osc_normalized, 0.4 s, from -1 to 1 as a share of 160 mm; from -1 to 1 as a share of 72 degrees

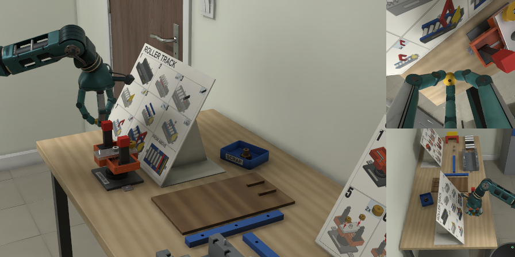R 332 -251 109, 0 -1 -100, -100 3 0, 19, tips 0 -19 152, 14 8 152, -15 9 152. Base. Camera -615 -1254 646, 75 54 -38, 59 -81 1

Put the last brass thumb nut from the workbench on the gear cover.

[-0.306, -0.318, 0.296, -0.001, -0.002, 0.066, 0.94, 0.000, 0.000, 0.000, 0.000, 0.000, 0.000, 0.000, 0.000, 0.000, 0.000, 0.000, 0.000]
